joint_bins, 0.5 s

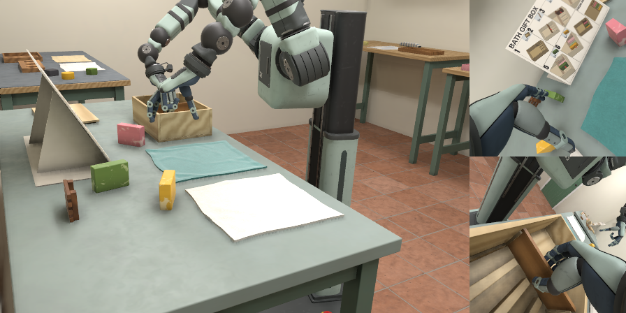R joints 134 30 19 104 1 -54 -123, 420 -168 59, 0 4 -100, -49 87 4, 30, tips 13 18 104, 18 61 105, 3 61 105, -11 61 102. L joints 158 -12 -48 133 -45 -1 -20, 419 318 159, 0 0 -100, -100 0 0, 81, tips 13 11 103, 20 -89 104, 5 -89 105, -9 -34 57. Torso joints 655. Base. Camera 460 1325 423, -17 -93 -34, -98 17 2

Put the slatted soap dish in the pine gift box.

141 133 135 130 139 118 131 151 128 122 128 129 135 128 128 134 128 128 135 128 122 132 128 115 131 124 136 192 128 117 129 128 141 129 128 139 128 128 128 127 127 128 128 128
